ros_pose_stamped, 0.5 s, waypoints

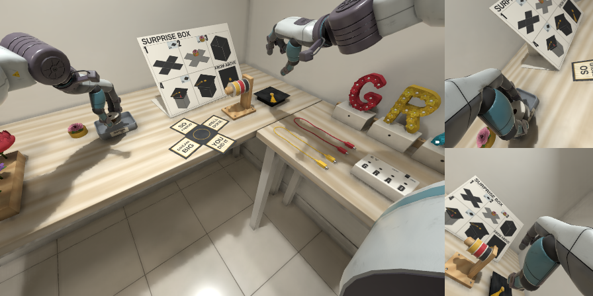R 618 -579 233, 46 -31 -84, 86 -8 50, 40, tips 21 17 153, 21 99 155, 9 54 93. L 888 -96 80, -1 0 -100, -80 60 0, 37, tips 22 -28 153, 30 -84 154, 6 -86 155. Camera 241 -51 438, 57 -46 -69, -63 -78 0
right_pose: {position: {x: 0.6178, y: -0.5788, z: 0.2328}, orientation: {x: 0.731, y: 0.619, z: 0.079, w: 0.276}}
right_gripper: {position: 0.0397}
right_thumb: {thumb_x: 0.0212, thumb_y: 0.0168, thumb_z: 0.1534}
right_index: {index_x: 0.0212, index_y: 0.0994, index_z: 0.1548}
right_middle: {middle_x: 0.0085, middle_y: 0.0543, middle_z: 0.0927}
left_pose: {position: {x: 0.8875, y: -0.0956, z: 0.0797}, orientation: {x: 0.449, y: -0.894, z: 0.000, w: 0.003}}
left_gripper: {position: 0.0365}
left_thumb: {thumb_x: 0.0219, thumb_y: -0.0282, thumb_z: 0.1526}
left_index: {index_x: 0.0298, index_y: -0.0841, index_z: 0.1543}
left_middle: {middle_x: 0.0057, middle_y: -0.0861, middle_z: 0.1547}

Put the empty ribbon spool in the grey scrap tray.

right_pose: {position: {x: 0.6176, y: -0.5793, z: 0.2325}, orientation: {x: 0.731, y: 0.619, z: 0.080, w: 0.276}}
right_gripper: {position: 0.0402}
right_thumb: {thumb_x: 0.0212, thumb_y: 0.0166, thumb_z: 0.1533}
right_index: {index_x: 0.0213, index_y: 0.0990, index_z: 0.1549}
right_middle: {middle_x: 0.0085, middle_y: 0.0547, middle_z: 0.0924}
left_pose: {position: {x: 0.9291, y: -0.1045, z: 0.0600}, orientation: {x: 0.390, y: -0.921, z: 0.003, w: 0.003}}
left_gripper: {position: 0.0216}
left_thumb: {thumb_x: 0.0225, thumb_y: -0.0411, thumb_z: 0.1502}
left_index: {index_x: 0.0294, index_y: -0.0777, index_z: 0.1524}
left_middle: {middle_x: 0.0062, middle_y: -0.0790, middle_z: 0.1526}
